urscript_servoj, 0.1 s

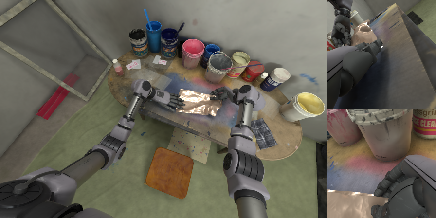R joints 52 -4 39 37 -67 9, 695 -69 529, -26 68 -69, 96 12 -24, 12, tips 15 33 124, 22 61 126, 5 59 125, -11 41 62, -27 37 56. L joints 23 6 82 55 -88 -70, 546 156 467, 7 -25 -97, -25 93 -26, 31, tips 55 -104 74, 30 -144 96, 5 -156 99, -20 -145 97, -45 -123 84. Torso joints 106. Base. Camera 216 26 1197, 39 18 -91, 42 -91 0
servoj([0.9064, -0.0770, 0.6845, 0.6516, -1.1635, 0.1589]) # right
rq_move(222) # right
set_thumb([0.015, 0.033, 0.124]) # right
set_index([0.022, 0.061, 0.126]) # right
set_middle([0.005, 0.059, 0.125]) # right
set_ring([-0.011, 0.041, 0.062]) # right
set_little([-0.027, 0.037, 0.056]) # right
servoj([0.3974, 0.0994, 1.4320, 0.9613, -1.5373, -1.2195]) # left
rq_move(173) # left
set_thumb([0.055, -0.104, 0.074]) # left
set_index([0.030, -0.144, 0.096]) # left
set_middle([0.005, -0.156, 0.099]) # left
set_ring([-0.020, -0.145, 0.097]) # left
set_little([-0.045, -0.123, 0.084]) # left
set_torso([0.106])
set_base([0.000, 0.000, 0.0000])

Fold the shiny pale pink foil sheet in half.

servoj([0.8948, -0.0781, 0.7164, 0.6453, -1.1806, 0.1731]) # right
rq_move(168) # right
set_thumb([0.015, 0.023, 0.124]) # right
set_index([0.023, 0.070, 0.125]) # right
set_middle([0.005, 0.072, 0.125]) # right
set_ring([-0.012, 0.040, 0.065]) # right
set_little([-0.027, 0.037, 0.059]) # right
servoj([0.3927, 0.0891, 1.4330, 0.9226, -1.5501, -1.2181]) # left
rq_move(212) # left
set_thumb([0.056, -0.103, 0.074]) # left
set_index([0.029, -0.139, 0.101]) # left
set_middle([0.005, -0.147, 0.109]) # left
set_ring([-0.020, -0.143, 0.099]) # left
set_little([-0.044, -0.124, 0.084]) # left
set_base([0.000, 0.000, 0.0001])
